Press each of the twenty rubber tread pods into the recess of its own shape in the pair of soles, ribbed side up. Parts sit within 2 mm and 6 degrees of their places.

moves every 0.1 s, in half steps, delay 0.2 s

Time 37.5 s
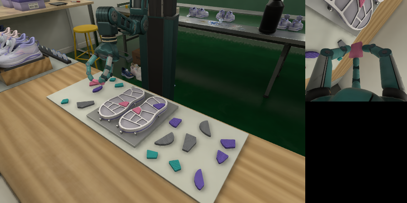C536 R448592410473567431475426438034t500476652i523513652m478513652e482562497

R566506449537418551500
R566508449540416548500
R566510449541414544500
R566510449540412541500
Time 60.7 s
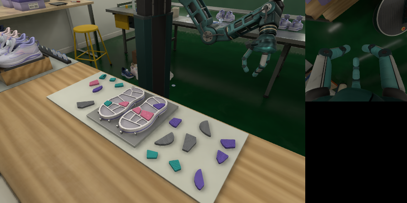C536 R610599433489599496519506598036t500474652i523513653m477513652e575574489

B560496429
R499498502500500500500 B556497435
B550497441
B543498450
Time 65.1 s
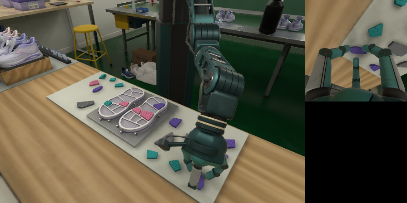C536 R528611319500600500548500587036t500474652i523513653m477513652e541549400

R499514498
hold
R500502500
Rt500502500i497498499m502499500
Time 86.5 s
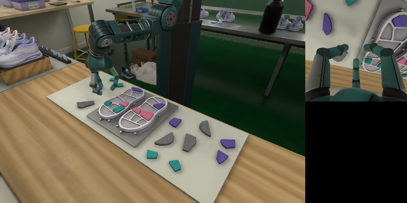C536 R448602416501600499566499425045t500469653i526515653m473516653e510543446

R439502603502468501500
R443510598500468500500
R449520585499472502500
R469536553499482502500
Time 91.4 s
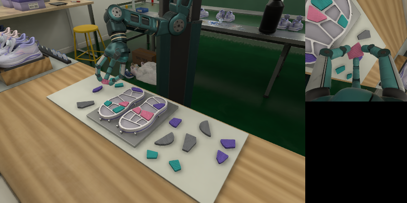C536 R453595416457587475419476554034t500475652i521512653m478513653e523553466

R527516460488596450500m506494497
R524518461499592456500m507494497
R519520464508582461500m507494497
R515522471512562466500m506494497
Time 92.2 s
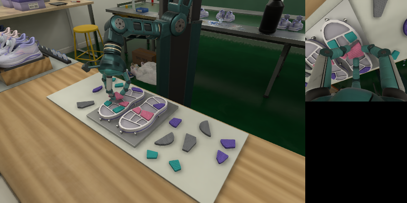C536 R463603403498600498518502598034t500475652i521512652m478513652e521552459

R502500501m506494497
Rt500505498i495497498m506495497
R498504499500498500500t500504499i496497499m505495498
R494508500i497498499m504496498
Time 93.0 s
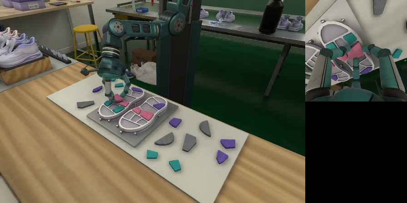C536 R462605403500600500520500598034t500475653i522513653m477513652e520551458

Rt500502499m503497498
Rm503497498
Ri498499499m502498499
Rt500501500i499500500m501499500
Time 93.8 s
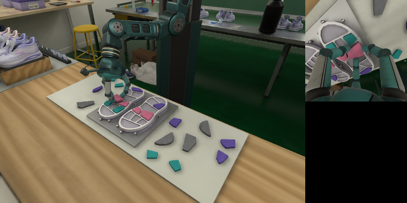C536 R462605403500600500519500598036t500474653i522513653m477514653e520551458

Rt500497500i503502500m498501500
hold
hold
hold
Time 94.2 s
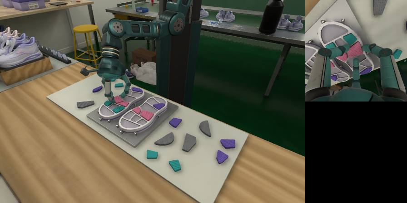C536 R462605403500600500519500598041t500471653i525514653m474515653e520551458

R502500499
R509500492
R512498487
R510492488
R507488492499500498500
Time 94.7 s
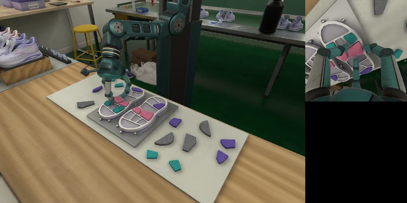C536 R463605402500600500520500598044t500470653i526515653m474515653e520551458

R517490486491502489500
R525494480484502483500
R519508485489500488500
R508516494495500494500
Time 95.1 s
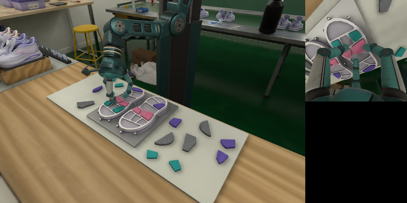C536 R466603399503600498520502598044t500470653i526515653m474515653e520551457

R502514499
R502508501
hold
hold
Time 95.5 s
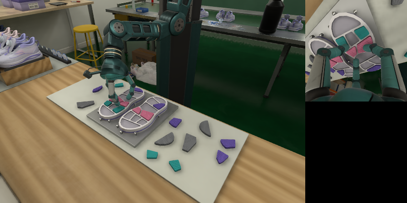C536 R468604397508599493521506598043t500470653i525515652m474515653e520551457

R502492499
R501482502t500503500i499499501m503498500
R492482527503508503500t500503499i497498499m504497499
R482492559506518506500t500512496i485491494m516491494
R472500592508528507500t500502499i497499499m503499499
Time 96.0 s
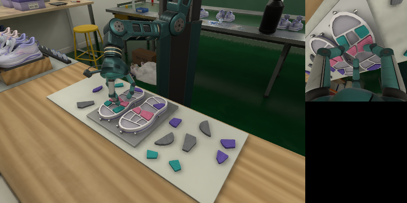C536 R468603397509599493521505598043t500470653i526515653m474515653e520551457

R464500612510538507500t500508498i490494496m510494496
R457500625510542507500t500496502i505503503m494503503
R457502627506544506500t500497502
R457502627503546503500
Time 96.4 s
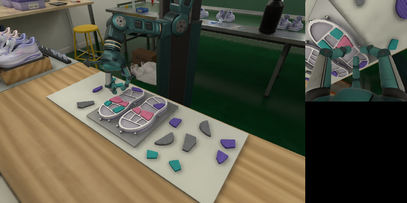C536 R463602415503600497538502592024t500478650i517510650m483510650e525554464

R457502627504548501500
R459508621502546501500
R463516608502540501500
R476534570502526501500
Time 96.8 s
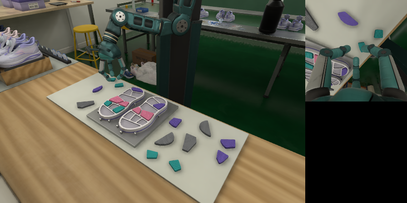C536 R454602441500600499566500575033t500475652i521512652m479512652e528555471

R489546530502512501500
R498534506
R500512500
hold
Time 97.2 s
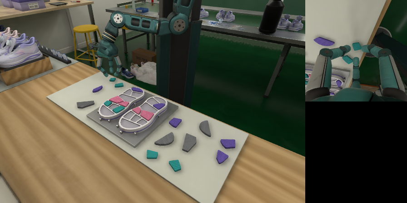C536 R448608457500600499580500560033t500475652i522512652m478512652e528555474

hold
R498514499500498500500
R498526499500496500500
R498526499
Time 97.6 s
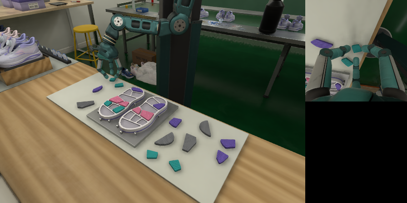C536 R448610457500600500580500560033t500475652i522512652m478512652e528555474

R498516499
R500508500
hold
Rt500503500i498499500m502499500
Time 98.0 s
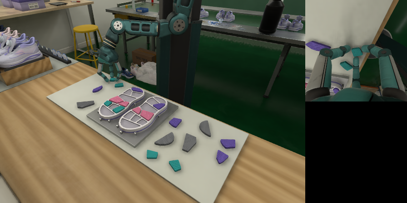C536 R448615457500600500579500561033t500475652i522512652m478512652e528555474

Rt500505500i496498500m504498500
Rt500505500
Rt500505500i496498500m504498500
Rt500501500i499499500m501499500
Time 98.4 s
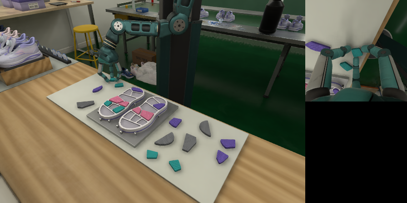C536 R448615457500600500579500561030t500477652i520512652m480512652e528555474

Rt500503498i495497497m505497497
Rt500505497i493496496m507496496
Ri493496497
Rm506497498
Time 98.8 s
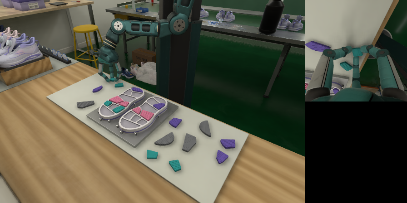C536 R448615457500600500579500561026t500479653i519511652m482511653e528555474

R500494500
R500470500
R502444494500496500500
R517438465500470500500
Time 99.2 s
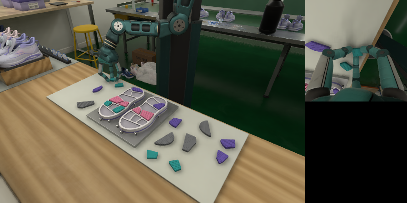C536 R448615457500600500579500561024t500480652i518510652m482510652e528555474

R533448433500442500500
R544470411501422498500
R547490401501412498500
R548500398501408498500
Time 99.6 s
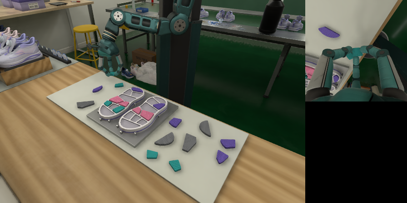C536 R451603450500600500565500576024t500480652i518510652m482510652e528555473

R549500396498408499500
R551500394498406499500
R551500396499406498500
R551500394499408498500
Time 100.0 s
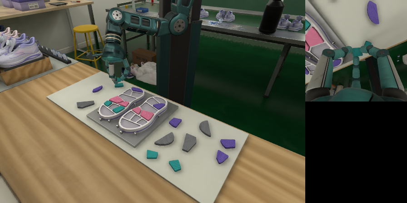C536 R461602429499600501507499600024t500480652i518510652m482510652e524554468

R551500394499410498500
R551500394499410498500
R551500394499410498500
R551500394499412498500
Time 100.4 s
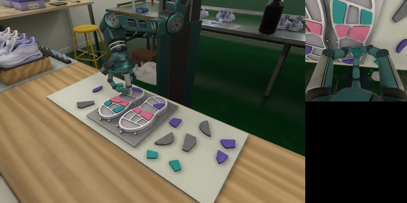C536 R472602408499600501444499583024t500480652i518510652m482510652e518550458

R553500395498414499500
R550498398498418499500
R545498407498426499500
R536502431501446498500
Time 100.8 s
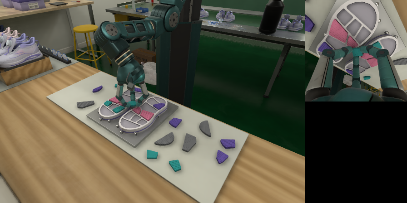C536 R483602386500600501406499533024t500480652i518510652m482510652e511541439

R524510457501466498500
R512508481500482500500
hold
hold
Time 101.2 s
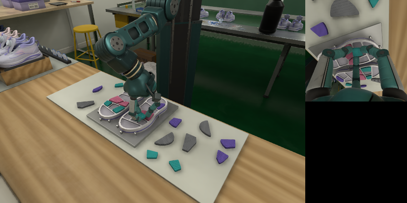C536 R490603371500600501400500493024t500480652i518510652m482510652e508527422

hold
hold
hold
hold
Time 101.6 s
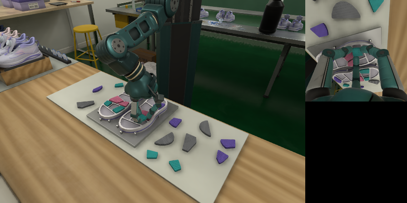C536 R491603370500600500401500490024t500480652i518510652m482510652e508525420

hold
hold
R501508498t500503499i495496498m505497498
R501514496i496497498m504498498
Rt500502499i497497498m503498498
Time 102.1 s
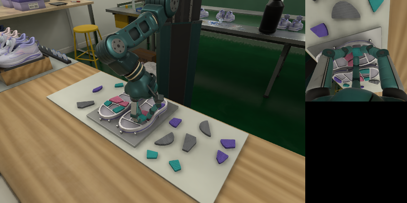C536 R491603370500600500401500490024t500480652i518510652m482510652e508525420

R499502498498500499500i497497498m502498499
Ri497497498
Rt500502500i497497499
Ri498498499m502499499
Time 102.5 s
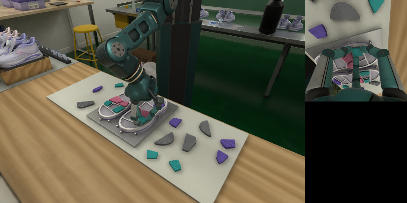C536 R491605369500600500401500490025t500479652i518511652m482510652e507523419

Ri498498499
R500502500500502500500t500502499i498498499
Rt500501500i499499500m501499500
Rt500499500i501500500m499500500
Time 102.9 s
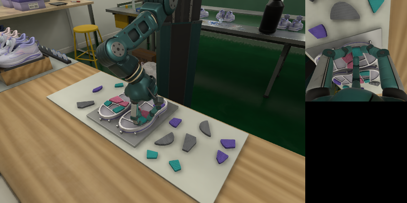C536 R491605370500600500401500490025t500479653i519511652m482511652e507523419

hold
Rt500498500i502501500m498501500
Rt500497500i502501500m498501500
Rt500495500i504502500m496502500
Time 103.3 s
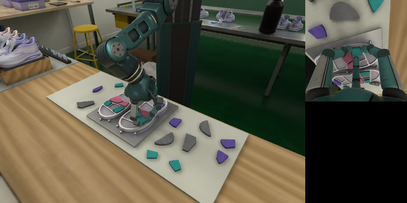C536 R491605370500600500400500491028t500478653i520511652m481511652e507523419

hold
Ri502501500
hold
hold
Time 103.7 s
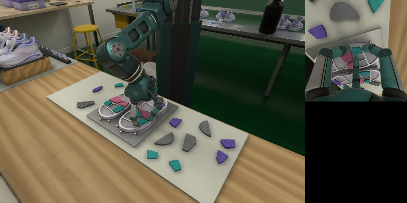C536 R491605370500600500400500491036t500473653i523513652m477513652e507523419

R506498495
R512496487
R510492486
R504488493
R477488501500500508500
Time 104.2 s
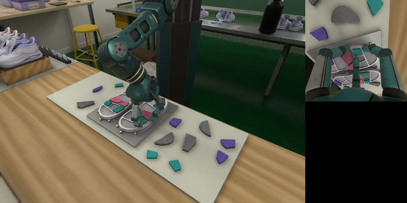C536 R492605368500600500400500491037t500473653i523513652m477513652e508523418

R445492508498500520500
R447504509498500520500
R474516504
R496516501
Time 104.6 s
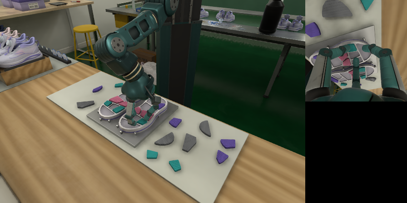C536 R485603368491600499401491491037t500473653i523513652m477513652e508524419

hold
hold
Rt500498501
hold
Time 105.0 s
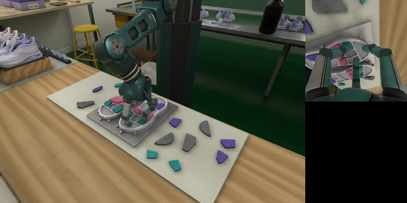C536 R484605369489599499401489491036t500475652i523513652m477513652e507523419

R500498500t500497501
R500484500t500496501i501501500m499501500
R516482495500508500500t500494500i503502500m497502500
R541490490499516496500t500497500
R572498484499528491500
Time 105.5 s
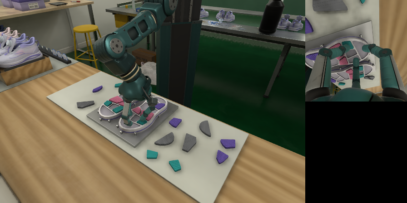C536 R483603369490599499401489491038t500472653i523514652m477513652e508525420

R592498478499538489500t500501500
R608500475499544489500
R613502472499546491500
R615502473498546493500
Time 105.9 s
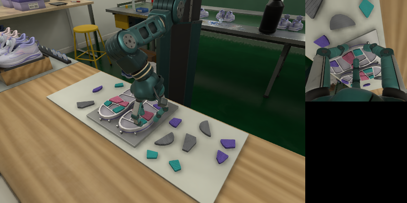C536 R496602366494600500401494509044t500469653i526515652m474515652e515532423

R615500473498546493500
R617500473499548496500
R617500473499548498500
R615502474500546500500
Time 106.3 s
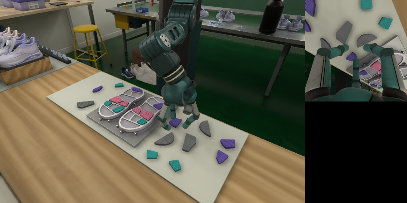C536 R520602360499600500409499541044t500470653i526515652m474515652e528541428

R613502474500546500500
R608508475498544499500
R598516480498542499500
R567532487498528499500
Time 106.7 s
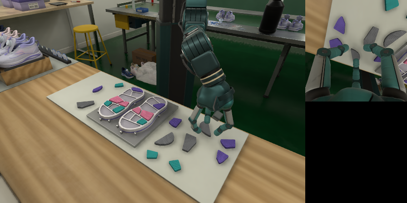C536 R544602354500600501428499569044t500470653i526515652m474515652e540544431

R530542492498514499500
R504536499
hold
R498504501
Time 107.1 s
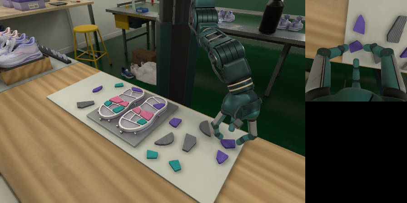C536 R559608351500600500444500583044t500470653i526515652m474515652e547544431

R500500500
hold
R501508498
R499520496
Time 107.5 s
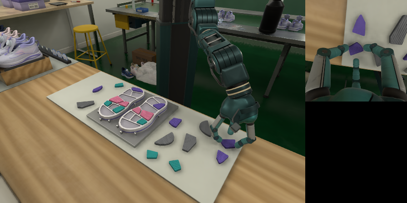C536 R559610351500600500444500583044t500470653i526515652m474515652e547544431

R499524496
R501520496
R501510498
hold
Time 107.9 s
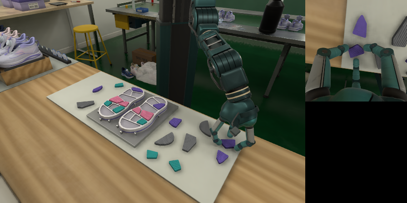C536 R559614350500600500444500583044t500470653i526515652m474515652e547544430

R499502502t500501500i499500500
Rt500507500i494497500m505497500
Rt500512500i490494500m510494500
Rt500512500i490494500
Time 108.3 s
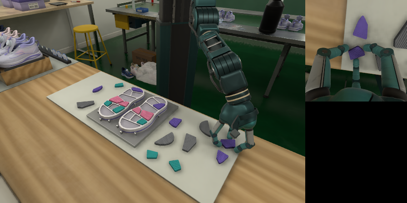C536 R559615350500600500444500583043t500470653i526515652m474515652e547543429

Rt500502499i499499499m501499499
Rt500504497i495497497m505497497
Rt500506496i493496496m508495496
hold
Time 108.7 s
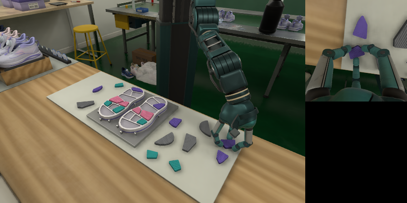C536 R559614350500600499444501583034t500476654i522513654m477513654e547543429

Rm507496497
hold
hold
R500476500
R497450503
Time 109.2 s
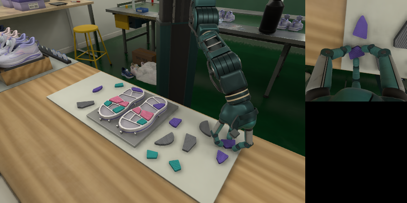C536 R559615350500600500444500583033t500476652i521512652m477513652e547543429

R476436518500508500500
R448442539502518501500
R422464562502528501500
R406486574500534500500
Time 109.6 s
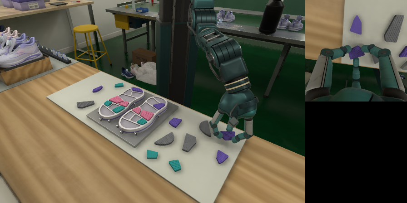C536 R556605352500600500447500585033t500476652i521512652m477513652e546545432

R400500582500538500500
R400502582502542501500
R400502582502544501500
R400500580502544501500
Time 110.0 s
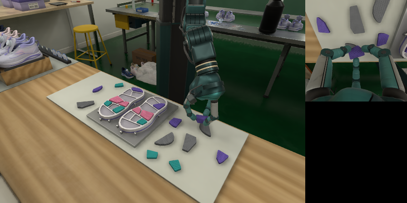C536 R537602368500600499470501595033t500476652i521512652m477513652e541552448

R400502580502546501500
R400502580502548501500
R406502576501548502500
R416502568501544502500
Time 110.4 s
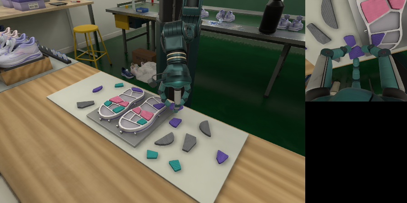C536 R516602384501600500502500600033t500476652i521512652m477513652e540556461

R436508553501534502500
R455512537502524501500
R476508518
Rt500504498i496499498m505497498
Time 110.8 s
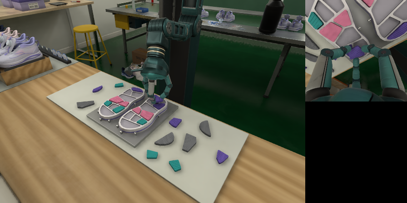C536 R501603398501600500529500596033t500476652i521512652m477513652e541556469

Ri496499498
Rt500504499i496499499
R500500500t500503499i496499499m504497498
R496504501i496499499
